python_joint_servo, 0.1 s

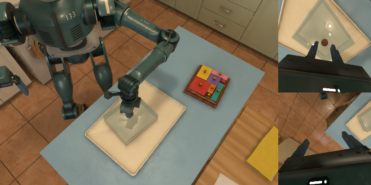R joints 107 42 -73 99 -71 115 -117, 420 -190 1129, 0 0 -100, 0 100 0, 110. L joints 78 46 -76 99 -97 97 -68, 474 219 910, 0 0 -100, -87 50 0, 42. Torso joints 351. Base. Camera 876 150 1737, -50 14 -86, 25 97 1
right.servo_j([1.870, 0.728, -1.277, 1.724, -1.248, 2.010, -2.038])
right.gripper.move(0.110)
left.servo_j([1.367, 0.811, -1.326, 1.735, -1.693, 1.690, -1.192])
left.gripper.move(0.042)
torso.move(0.351)
base.move(0.000, 0.000, 0.000)

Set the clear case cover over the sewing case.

left.servo_j([1.357, 0.812, -1.330, 1.737, -1.702, 1.676, -1.193])
